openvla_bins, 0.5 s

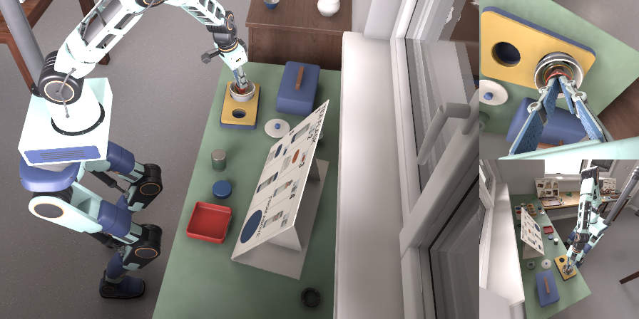R 7 -267 1576, 23 50 84, -52 -67 54, 17. Base. Camera 1152, 0 -62 -78

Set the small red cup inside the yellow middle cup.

128 134 135 128 128 128 31 128 128 128
